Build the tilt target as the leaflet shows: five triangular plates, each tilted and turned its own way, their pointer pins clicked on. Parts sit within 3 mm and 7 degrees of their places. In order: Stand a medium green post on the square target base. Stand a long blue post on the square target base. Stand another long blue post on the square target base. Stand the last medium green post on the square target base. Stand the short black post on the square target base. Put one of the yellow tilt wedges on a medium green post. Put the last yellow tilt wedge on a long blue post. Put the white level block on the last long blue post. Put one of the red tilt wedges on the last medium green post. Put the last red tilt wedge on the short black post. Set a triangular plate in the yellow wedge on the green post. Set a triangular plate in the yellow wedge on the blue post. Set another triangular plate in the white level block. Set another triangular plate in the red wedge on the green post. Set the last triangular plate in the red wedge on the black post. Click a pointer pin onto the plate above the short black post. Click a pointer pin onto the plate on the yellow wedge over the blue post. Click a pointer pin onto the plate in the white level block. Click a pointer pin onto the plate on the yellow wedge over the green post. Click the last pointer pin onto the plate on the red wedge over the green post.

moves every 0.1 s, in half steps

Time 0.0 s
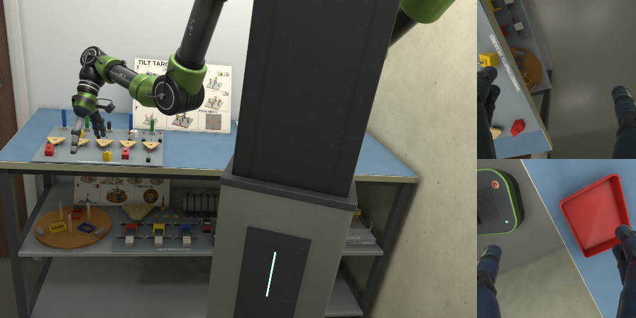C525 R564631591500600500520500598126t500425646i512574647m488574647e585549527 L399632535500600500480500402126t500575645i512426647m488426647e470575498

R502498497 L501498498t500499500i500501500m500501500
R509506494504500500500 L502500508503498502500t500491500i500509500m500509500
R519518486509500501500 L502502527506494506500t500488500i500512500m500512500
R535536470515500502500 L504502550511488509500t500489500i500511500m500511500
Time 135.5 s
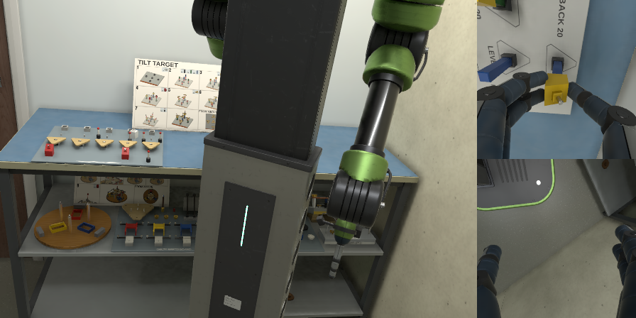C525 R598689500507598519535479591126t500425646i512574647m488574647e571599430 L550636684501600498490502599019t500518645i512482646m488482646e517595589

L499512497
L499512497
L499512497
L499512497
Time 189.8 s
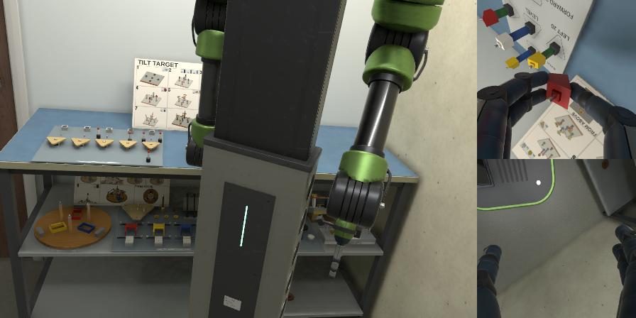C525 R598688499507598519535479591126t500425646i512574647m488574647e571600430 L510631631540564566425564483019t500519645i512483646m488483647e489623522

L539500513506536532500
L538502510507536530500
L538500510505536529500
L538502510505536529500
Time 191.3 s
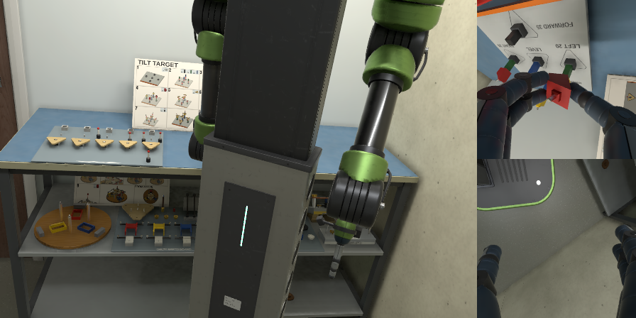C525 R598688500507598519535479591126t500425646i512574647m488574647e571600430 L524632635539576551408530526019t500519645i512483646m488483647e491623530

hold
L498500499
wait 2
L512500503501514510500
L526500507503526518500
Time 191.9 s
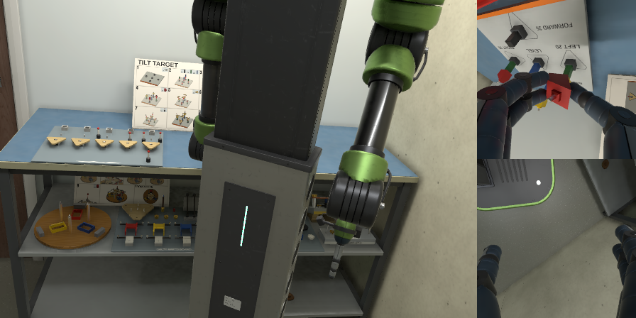C525 R598688499507598519535479591126t500425646i512574647m488574647e571600430 L525632635539577550409527530019t500519645i512483646m488483647e491623530

L537500509504536527500
L538502508503538528500
L538502508503540528500
L538502508503540525500
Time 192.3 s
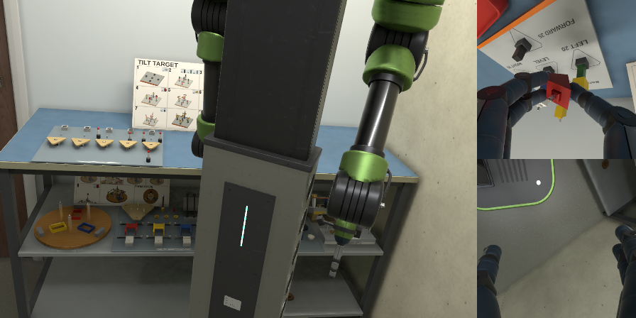C525 R598688500507598519535479591126t500425646i512574647m488574647e571600430 L531633637537582543413513548019t500519645i512483646m488483647e493623534

L536502506503540525500
L536502506501540524500
L536502506501540524500
L536504506499540523500
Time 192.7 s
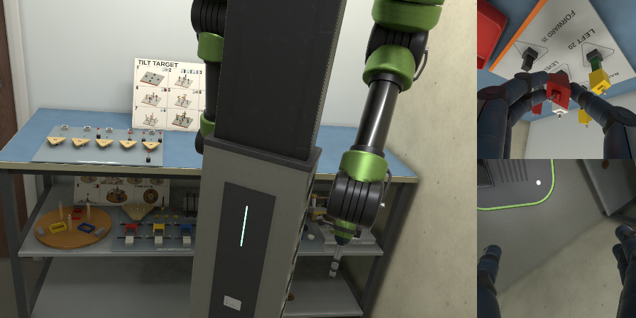C525 R598688500507598519535479591126t500425646i512574647m488574647e571600430 L538633638533588534429499570019t500519645i512483646m488483647e496623538

L537504505499540523500
L537504505499542523500
L537504505499542523500
L540504504497542524500
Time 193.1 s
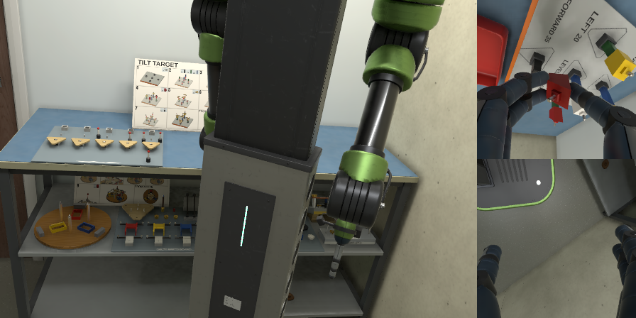C525 R598688500507598519535479591126t500425646i512574647m488574647e571600430 L544635639527593525450491586019t500519645i512483646m488483647e499622542

L543506504494540525500
L547506504492540523500
L551508502489538524500
L554510501487534525500
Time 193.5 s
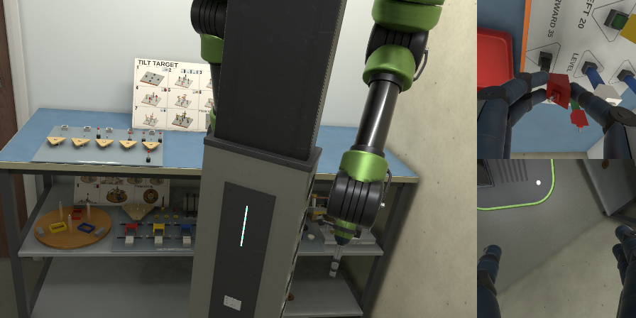C525 R598689500507598519535479591126t500425646i512574647m488574647e571600430 L553636640517597515473490596019t500519645i512483646m488483647e504620549

L554514497484530525500
L550516496481522526500
L538518496483514523500
L524516496486508517500
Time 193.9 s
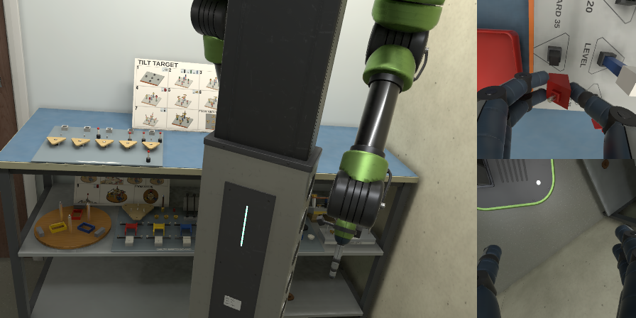C525 R598689500507598519535479591126t500425646i512574647m488574647e571600430 L561639639503600503487498599019t500519645i512483646m488483647e512616556

L510510495
L502504497
hold
L499498497500500500500
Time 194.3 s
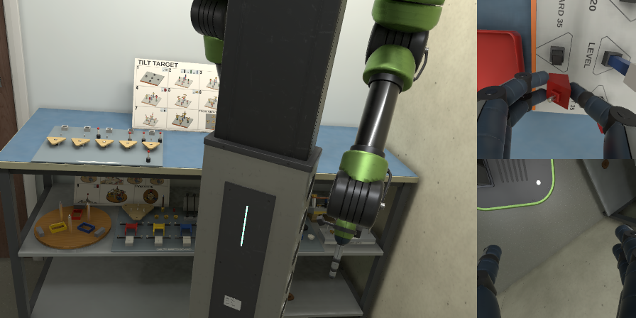C525 R598689500507598519535479591126t500425646i512574647m488574647e571600430 L562641639500600500488500599019t500519645i512483646m488483647e514615558

L499498497
L498498499
L491502499
L483504496500498500500
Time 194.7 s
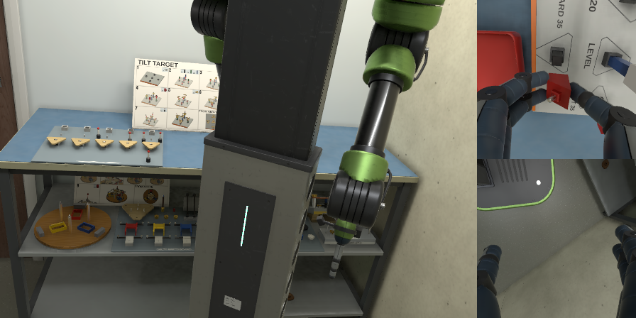C525 R598689500507598519535479591126t500425646i512574647m488574647e571600430 L561641639500600500488500599019t500519645i512483646m488483647e514615558

L473508494501496498500
L468512491499496497500
L471514493
L482512495498498499500
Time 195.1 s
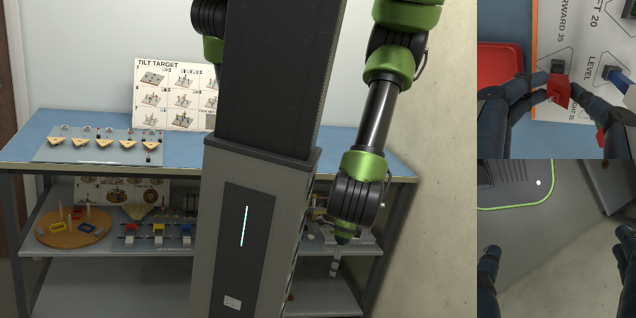C525 R598689500507598519535479591126t500425646i512574647m488574647e571600430 L556643638501600500486500599019t500519645i512483646m488483647e511617555

L492508497500498500500
L497506498
Li500507498m500510496
hold
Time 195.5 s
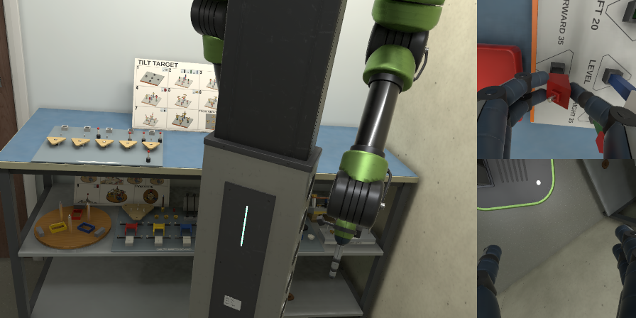C525 R598689500507598519535479591126t500425646i512574647m488574647e571600430 L556644638501600500485500599019t500519645i512483646m488483647e510617555

hold
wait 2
L498500499
L498502499
L498506499
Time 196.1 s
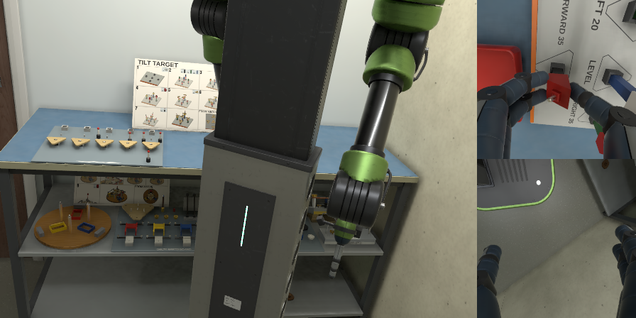C525 R598689500507598519535479591126t500425646i512574647m488574647e571600430 L556645638501600500485500599019t500519645i512483646m488483646e510617555

L499508497
L499508497
L501510498
L500512500
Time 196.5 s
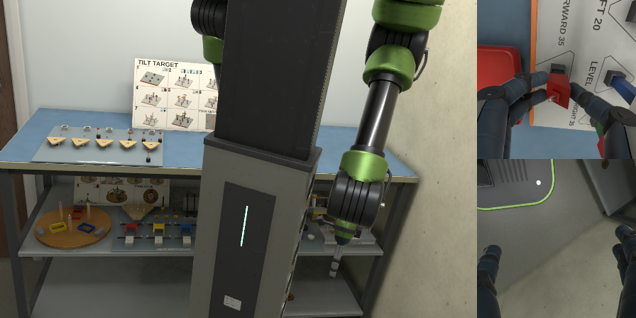C525 R598689500507598519535479591126t500425646i512574647m488574647e571600430 L556646638501600500485500599019t500519645i512483646m488483646e510618554

L498514499
L498512499
L498512499
L498508499
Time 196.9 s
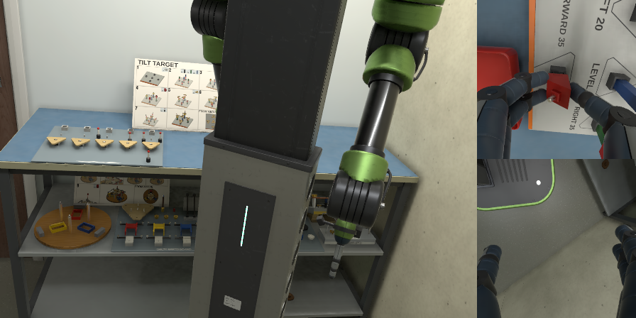C525 R598689500507598519535479591126t500425646i512574647m488574647e571600430 L556649638501600500485500599019t500519645i512483646m488483646e509618554

hold
L498504499
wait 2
L498500499
hold
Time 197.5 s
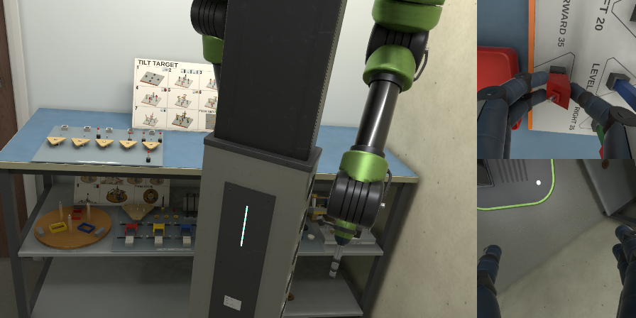C525 R598689499507598519535479591126t500425646i512574647m488574647e571600430 L556649638501600500485500599019t500519645i512483646m488483646e509618554

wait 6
Lt500493498i500506499m500507498
Lt500498500i500502500m500502500
Lt500501500i500499500m500499500
L498500499t500502500i500498500m500498500
Lt500503500i500496500m500497500
Lt500504500i500494500m500495500
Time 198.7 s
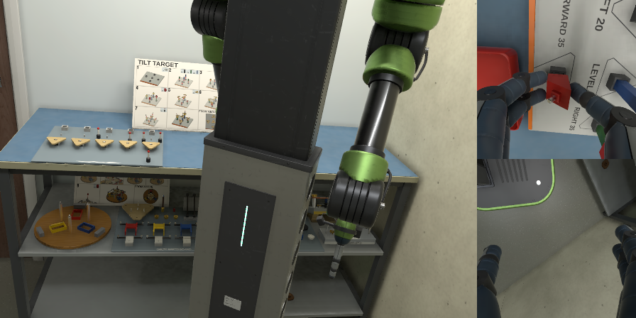C525 R598689500507598519535479591126t500425646i512574647m488574647e571600430 L556649638501600500485500599024t500522645i512481647m488481647e509618554

Lt500506500i500494500m500493500
Lt500504500i500495500
hold
hold
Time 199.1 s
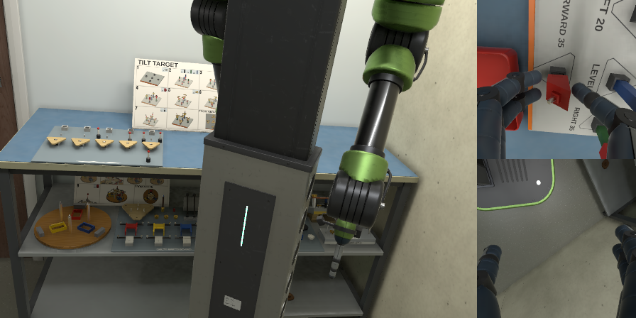C525 R598688500507598519535479591126t500425646i512574647m488574647e571600430 L555649638501600500485500599034t500527645i512475647m488475647e509618554

hold
hold
L501488498
L498474499
L487454501
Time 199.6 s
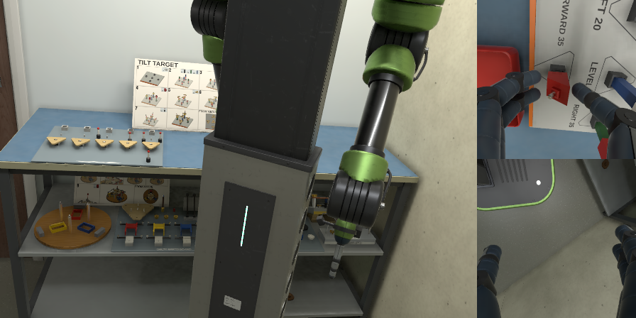C525 R598689500507598519535479591126t500425646i512574647m488574647e571600430 L556646638501600500485500599035t500527645i512474647m488474647e509618554

L467442503500498500500t500505500i500496500m500496500
L436442504499492497500t500513500i500487500m500487500
L405450504498486496500t500516500i500484500m500484500
L382462499498476496500
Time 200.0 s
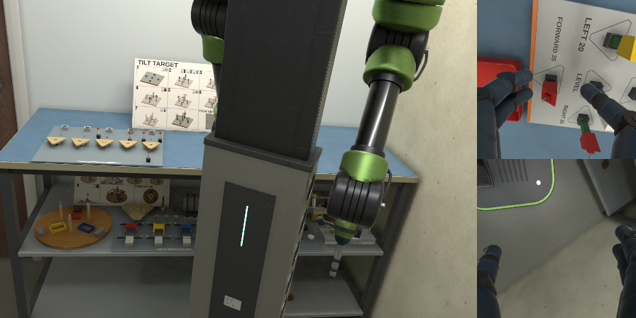C525 R598689500507598519535479591126t500425646i512574647m488574647e571600430 L544637638503600500480501598060t500539645i512462647m488462647e507618555

L372470492498472496500m500493500
L372478485497468498500
L373484480498468499500
L374488474498466499500
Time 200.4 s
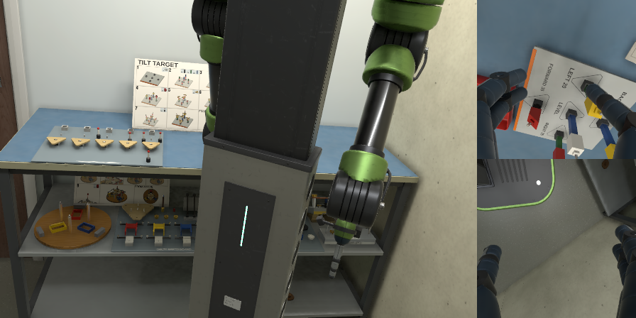C525 R598688500507598519535479591126t500425646i512574647m488574647e571600430 L521633636505600499462503592068t500543645i512458647m488458647e500620551

L373492472499466502500
L374496467499468502500
L375498465498468503500
L377500462500468504500
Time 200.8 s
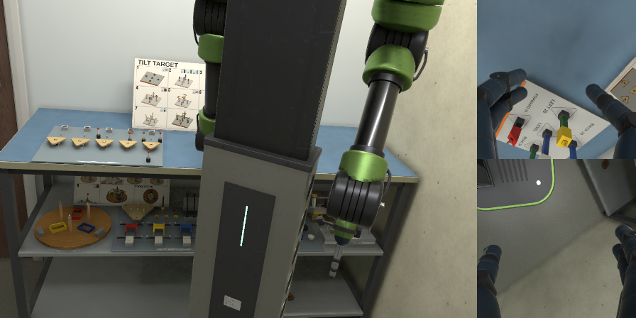C525 R598688500507598519535479591126t500425646i512574647m488574647e571600430 L502632631506600500446503584068t500543645i512458647m488458647e494622545

L378502458500466504500
L381506453500466504500
L382508451500468504500
L392508450498472506500
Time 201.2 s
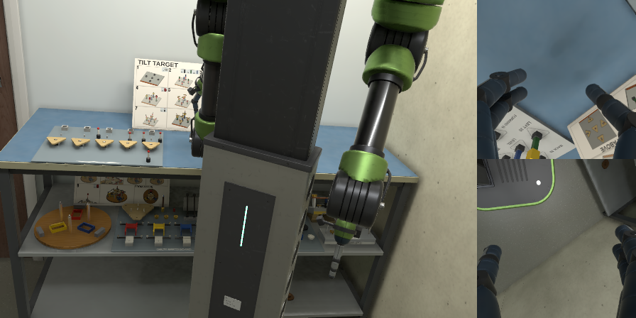C525 R598688500507598519535479591126t500425646i512574647m488574647e571600430 L478633622504600500428502570068t500543645i512458647m488458647e490623537

L403508455500478507500
L424508463498486506500
L443508471498492506500
L467504484
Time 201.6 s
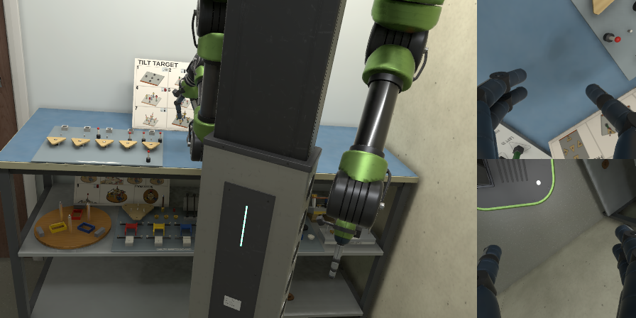C525 R598688499507598519535479591126t500425646i512574647m488574647e571600430 L465635615501600500423501563068t500543645i512458647m488458647e490623532

L487502491
hold
hold
hold
B501496500
